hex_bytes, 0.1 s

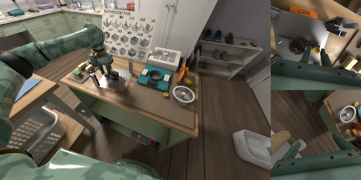R 423 147 131, 0 100 0, -72 0 70, 110. L -180 362 432, 0 100 0, -97 0 25, 32. Base. Head 14 51. Camera 1260, 0 78 63, 100 0 0

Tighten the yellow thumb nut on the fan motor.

8008008008008008000008038038047FF80F56EB49800800800800800
